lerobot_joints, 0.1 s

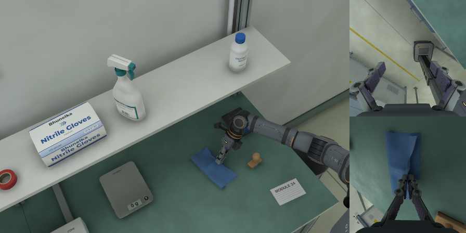R joints 13 41 67 69 -76 15, 519 -421 32, 28 41 -87, -49 -71 -50, 2. L joints 4 146 110 146 -78 11, 402 337 469, 0 0 -100, 0 -100 0, 106. Torso joints 830. Camera 420 350 1469, 20 -54 -82, -96 -27 -6
{"right_j1.pos": 12.7, "right_j2.pos": 41.4, "right_j3.pos": 67.1, "right_j4.pos": 69.1, "right_j5.pos": -76.1, "right_j6.pos": 14.8, "right_grip.pos": 2, "left_j1.pos": 4.3, "left_j2.pos": 146.3, "left_j3.pos": 109.6, "left_j4.pos": 145.6, "left_j5.pos": -78.0, "left_j6.pos": 10.9, "left_grip.pos": 100, "t1.pos": 829.5}

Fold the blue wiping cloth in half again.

{"right_j1.pos": 12.7, "right_j2.pos": 41.4, "right_j3.pos": 66.9, "right_j4.pos": 69.2, "right_j5.pos": -76.1, "right_j6.pos": 14.7, "right_grip.pos": 19, "left_j1.pos": 4.3, "left_j2.pos": 146.3, "left_j3.pos": 109.6, "left_j4.pos": 145.6, "left_j5.pos": -78.0, "left_j6.pos": 10.9, "left_grip.pos": 100, "t1.pos": 829.5}
